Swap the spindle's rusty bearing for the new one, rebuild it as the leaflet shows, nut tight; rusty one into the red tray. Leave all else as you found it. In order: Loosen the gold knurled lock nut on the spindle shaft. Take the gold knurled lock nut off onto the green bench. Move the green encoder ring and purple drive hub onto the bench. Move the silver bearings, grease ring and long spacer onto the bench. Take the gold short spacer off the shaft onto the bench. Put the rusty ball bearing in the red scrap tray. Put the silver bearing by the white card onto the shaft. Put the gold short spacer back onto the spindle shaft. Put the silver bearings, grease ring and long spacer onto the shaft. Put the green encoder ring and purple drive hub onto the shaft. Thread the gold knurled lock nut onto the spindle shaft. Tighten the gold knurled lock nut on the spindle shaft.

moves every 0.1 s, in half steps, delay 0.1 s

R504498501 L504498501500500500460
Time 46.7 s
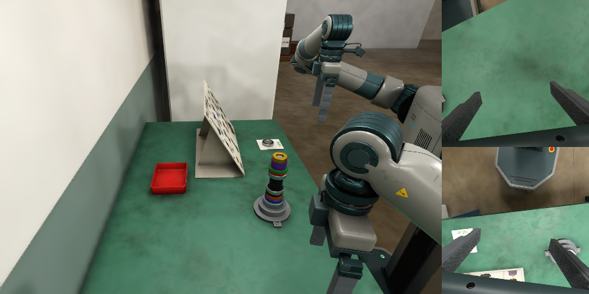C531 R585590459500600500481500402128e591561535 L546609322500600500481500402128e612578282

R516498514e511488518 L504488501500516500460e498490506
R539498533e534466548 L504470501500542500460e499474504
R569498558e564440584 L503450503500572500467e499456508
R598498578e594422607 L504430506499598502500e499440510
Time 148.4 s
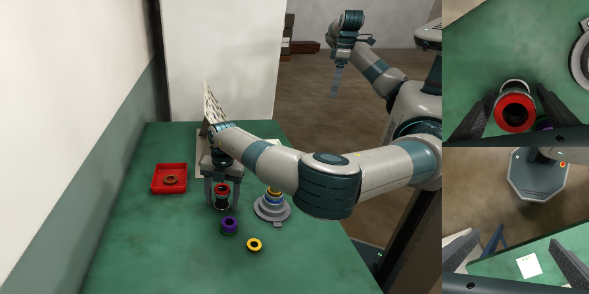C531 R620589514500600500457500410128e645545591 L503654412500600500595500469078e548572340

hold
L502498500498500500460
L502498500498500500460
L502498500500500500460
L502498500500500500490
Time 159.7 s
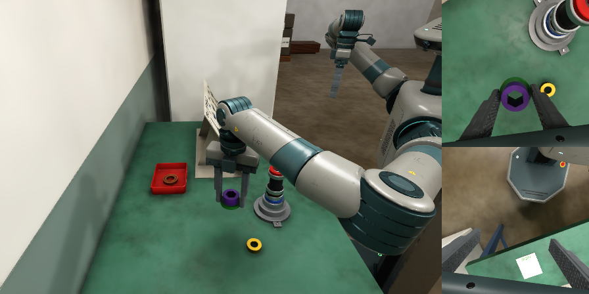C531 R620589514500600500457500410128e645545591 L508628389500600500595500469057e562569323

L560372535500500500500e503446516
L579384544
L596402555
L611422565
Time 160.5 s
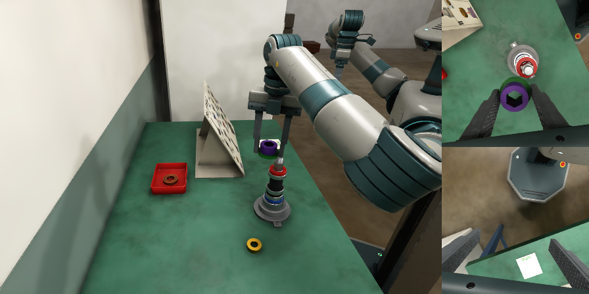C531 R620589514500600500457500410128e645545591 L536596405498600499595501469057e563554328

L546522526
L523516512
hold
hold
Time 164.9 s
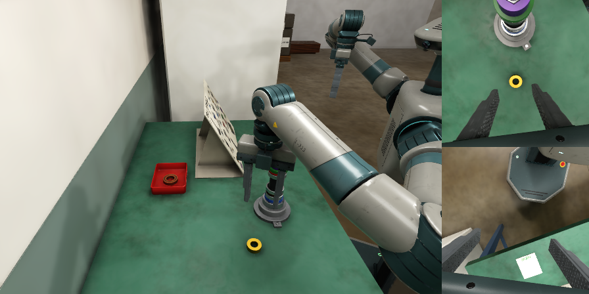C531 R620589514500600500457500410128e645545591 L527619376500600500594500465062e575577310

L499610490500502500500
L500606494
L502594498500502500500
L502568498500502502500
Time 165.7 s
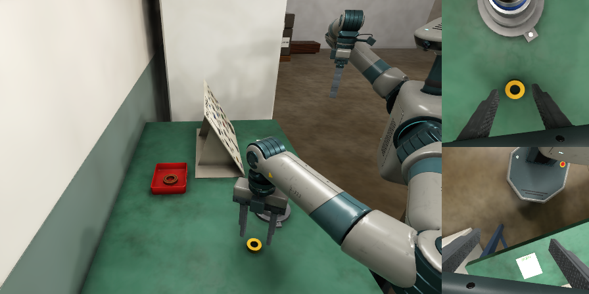C531 R620589514500600500457500410128e645545591 L526646373500600500593500463062e579585306

hold
L500512498
L498524496
L500532496
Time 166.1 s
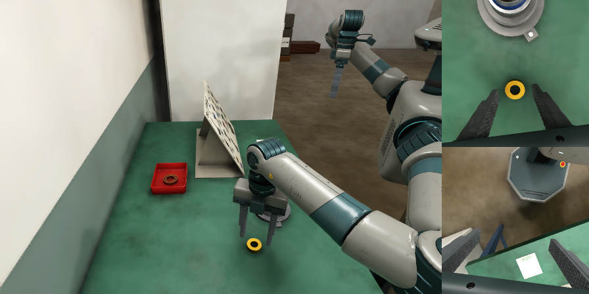C531 R620589514500600500457500410128e645545591 L525647373499600500593500463062e579585306

L500532500
L502528500
L502524502
L502516502
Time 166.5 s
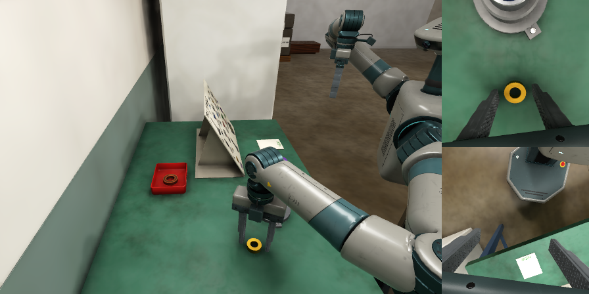C531 R620589514500600500457500410128e645545591 L525653372500600500593500463062e579586306

hold
hold
hold
hold
L504498500500500500460
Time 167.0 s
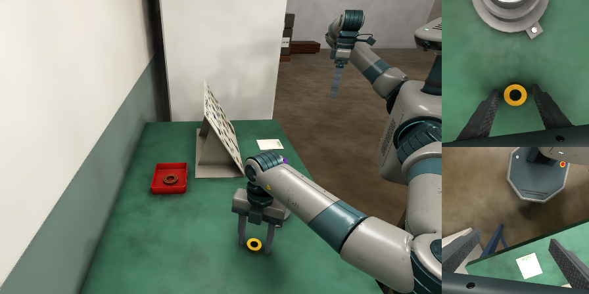C531 R620589514500600500457500410128e645545591 L525654372500600500593500463062e579587306

L504498500500500500460
L502498500500500500460
L502496500500500500490
L502482500500500500490
L502456502500500500490
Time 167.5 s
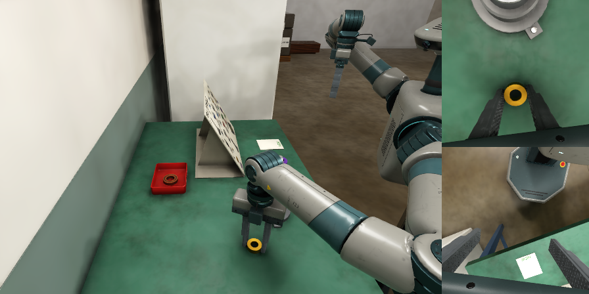C531 R620589514500600500457500410128e645545591 L525654372500600500593500463042e579587306

L502430502
L504418504
L504428502
L504454502
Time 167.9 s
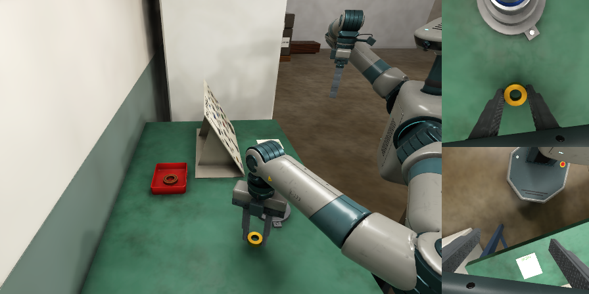C531 R620589514500600500457500410128e645545591 L525646372499600500593501463042e579586306

hold
hold
hold
L504466500
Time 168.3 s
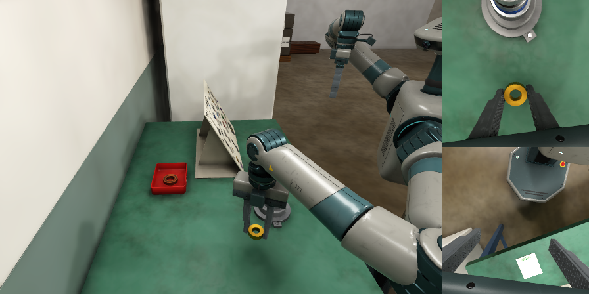C531 R620589514500600500457500410128e645545591 L525641373500600500593500463042e578585307

L504434502500502500500
L505396508500504500500
L509374517500506500500
L514362529498508500500e468448528
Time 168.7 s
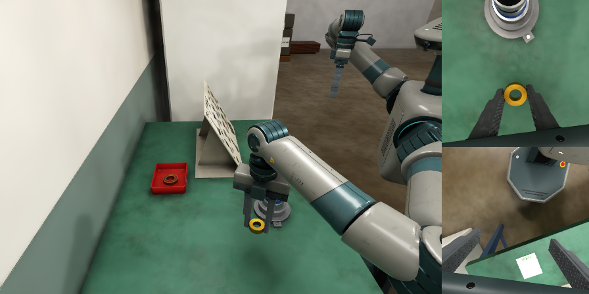C531 R620589514500600500457500410128e645545591 L525633373500600500593500463042e578583307

L523362542498508500500e463438535
L532370559498508500500e461426543
L538384575500508500500e460426547
L549404592500508500500
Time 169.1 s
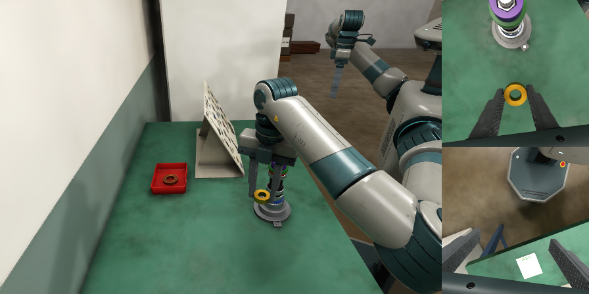C531 R620589514500600500457500410128e645545591 L528611379499600500591500459042e572574312

L558426605500508500500
L563448617
L563468621500506498500
L552496604500506498500
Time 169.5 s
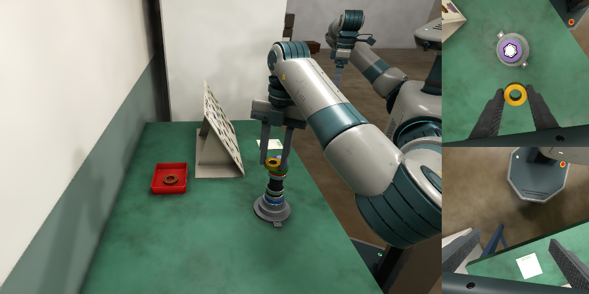C531 R620589514500600500457500410128e645545591 L536598394499600499589501455042e566562322

L540520577
L525524544
hold
L506504506
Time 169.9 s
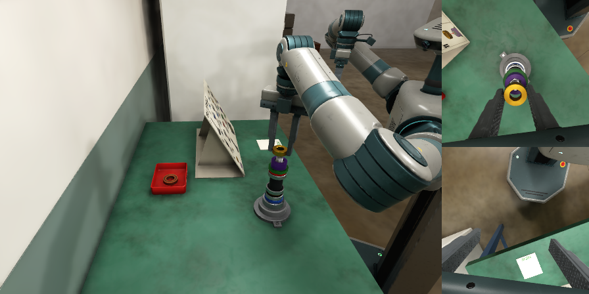C531 R620589514500600500457500410128e645545591 L543599409499600499588500453042e560557330

hold
hold
L504504500
L506512500
L506516500
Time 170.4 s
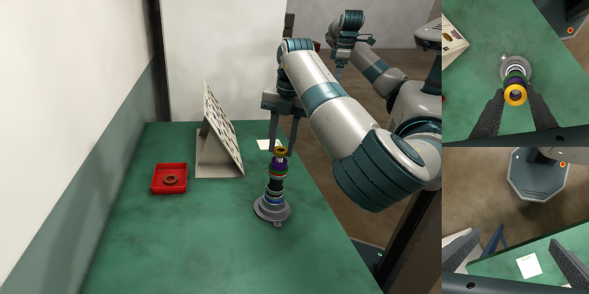C531 R620589514500600500457500410128e645545591 L544600409500600499588500453042e560557330

L504516500
L502514500
L502512500502504500500
L502506500500524500500e500502498
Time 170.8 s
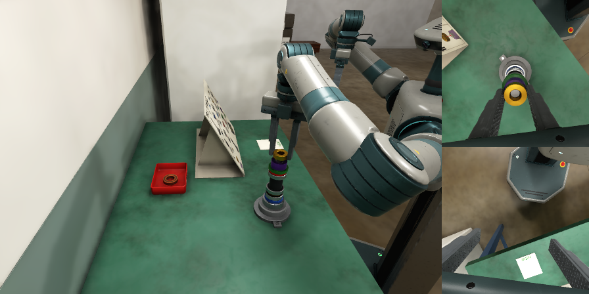C531 R620589514500600500457500410128e645545591 L544603409500600499588500453042e560558330

L504502500500548500500
L504502500500586500500
L504502500500618500500
L504502500500640500500e492516503
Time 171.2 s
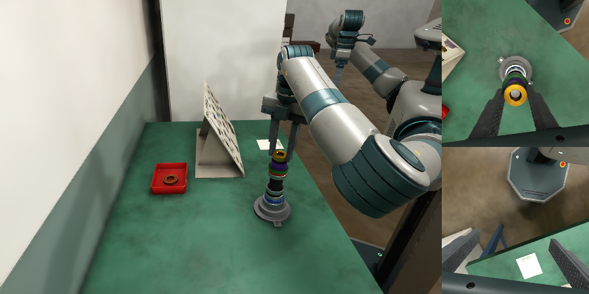C531 R620589514500600500457500410128e645545591 L544603409499600500580500440042e560559329

L504502500500648500500
L502502500500650500500
L502502500500650500500
L502502500500650500500e492514503
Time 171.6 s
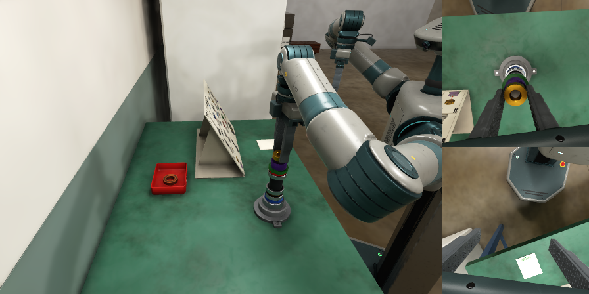C531 R620589514500600500457500410128e645546591 L544603409499600500517500401042e559562330

L502502502500650500500
L502502502500650500500
L504502502500652502500
L504502504500652502500e489516507
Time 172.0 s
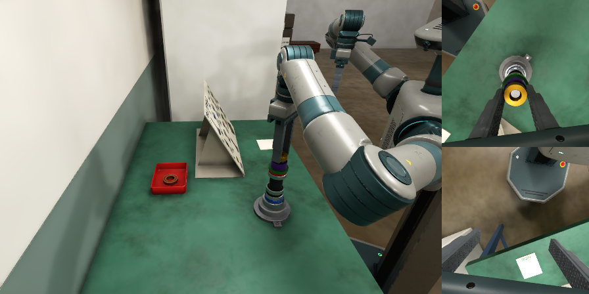C531 R620589514500600500457500410128e645545591 L545603409500600500430500428042e557564330

L504502504500652502500
L504502504500650502500
L504502504500650500500e489516509
L504502504500652500500
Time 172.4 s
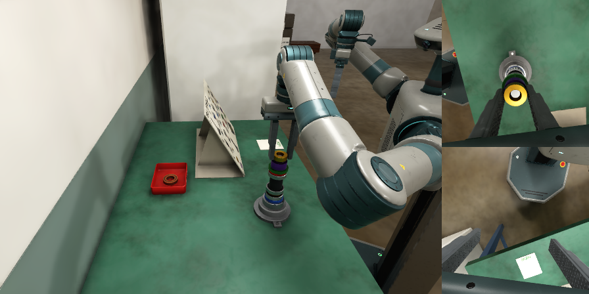C531 R620589514500600500457500410128e645545591 L545603409500600501400500504042e556567331

L506502504500652500500
L506502504500652500500e489516509
L506502504500652500500
L506502504500652500500
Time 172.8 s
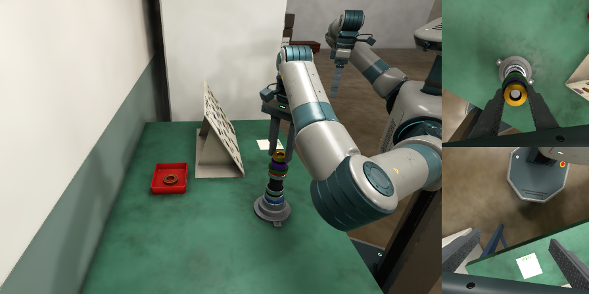C531 R620589514500600500457500410128e645545591 L544603409500600500437500577042e554569332

L506502502500652500500e489520507
L506502502500650500500
L506502502500650500500
L506502502500650500500e491516509
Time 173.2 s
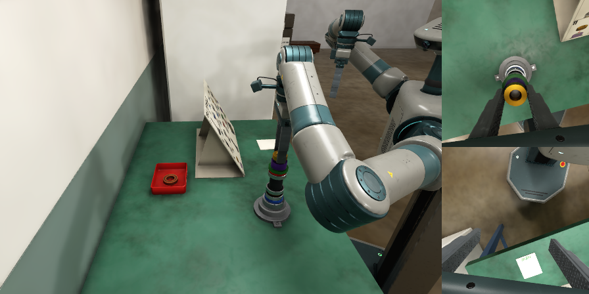C531 R620589514500600500457500410128e645545591 L544603409500600500516500599042e553572333

L508502501498644500500
L506502500498606500500
hold
hold
